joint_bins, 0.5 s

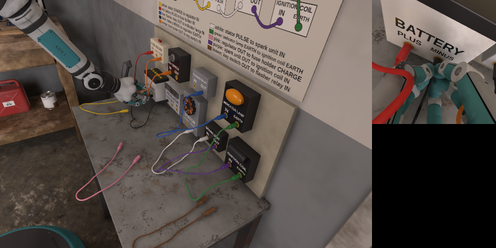R joints -4 30 118 19 -25 112, 725 8 52, 82 -8 -56, -39 -80 -46, 5, tips 0 -10 147, 10 -3 146, 5 8 147, -6 10 147, -11 -5 148. Torso joints 563. Base. Camera 216 -711 553, 59 55 -59, 71 -70 5

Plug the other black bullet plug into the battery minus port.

127 118 136 131 130 126 32 128 115 132 144 123 134 138 142 133 117 141 134 112 123 133 128 128 128 128
